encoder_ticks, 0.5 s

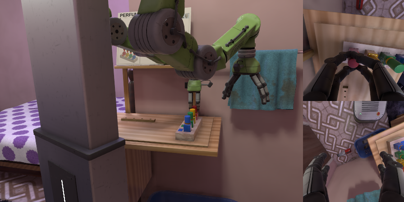R joints 6 -25 74 65 120 148 23, 460 -235 238, 2 0 -100, -1 100 0, 126, tips 18 -74 147, 18 74 147, -18 74 147, -18 -74 147. L joints -11 36 23 23 150 98 -170, 629 91 107, 0 0 -100, -88 -47 0, 0, tips 20 -1 143, 18 -8 148, -18 2 144, -18 10 147. Torso joints 828. Base. Camera -461 -593 472, 72 65 -24, 66 -75 -4
2114,1763,2889,2790,3413,3732,2314,126,18,-74,147,18,74,147,-18,74,147,-18,-74,147,1922,2454,2307,2310,3755,3160,108,0,20,-1,143,18,-8,148,-18,2,144,-18,10,147,828,0,0,2048

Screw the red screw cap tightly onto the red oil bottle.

2114,1763,2889,2791,3413,3732,2314,126,18,-74,147,18,74,147,-18,74,147,-18,-74,147,1922,2454,2311,2310,3753,3164,104,24,18,21,147,18,-20,147,-18,-21,147,-18,19,147,828,0,0,2048
